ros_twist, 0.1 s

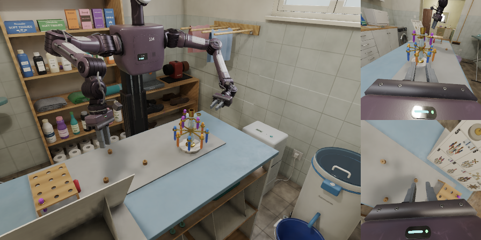R 581 -463 1032, 25 -6 -97, 59 -78 20, 25. L 536 189 975, 25 -95 -17, -97 -25 0, 25. Base. Camera 1290 -660 1521, -68 54 -49, 62 79 1

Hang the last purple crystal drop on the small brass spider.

right_twist: {linear: {x: 0.019, y: -0.294, z: -0.063}, angular: {x: 0.17, y: -0.46, z: -1.04}}
right_gripper: {position: 0.025}
left_twist: {linear: {x: 0.000, y: 0.000, z: 0.000}, angular: {x: 0.00, y: 0.00, z: 0.00}}
left_gripper: {position: 0.025}
cmd_vel: {linear: {x: 0.000, y: 0.000}, angular: {z: 0.00}}
